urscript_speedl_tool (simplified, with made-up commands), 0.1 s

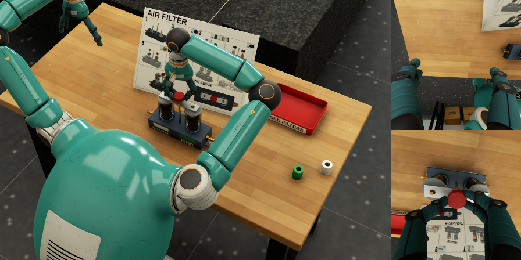R -49 1316 1242, 0 100 0, -94 0 33, 25, tips 0 -21 144, 12 22 146, -12 21 146. L -380 1231 1438, 0 100 0, 87 0 -50, 126, tips 0 75 145, 12 -74 147, -12 -74 147. Base. Camera 2337, 0 77 64, 100 0 0

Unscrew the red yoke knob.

right: speedl(in_tool([-0.001, 0.009, 0.001, -0.02, 0.00, -2.30]), a=5)
right: rq_move(234)
right: set_thumb([0.000, 0.000, 0.000])
right: set_index([0.000, 0.000, 0.000])
right: set_middle([0.000, 0.000, 0.000])
left: speedl(in_tool([0.000, 0.000, 0.000, 0.00, 0.00, 0.00]), a=5)
left: rq_move(0)
left: set_thumb([0.000, 0.000, 0.000])
left: set_index([0.000, 0.000, 0.000])
left: set_middle([0.000, 0.000, 0.000])
set_base([0.000, 0.000, 0.00])
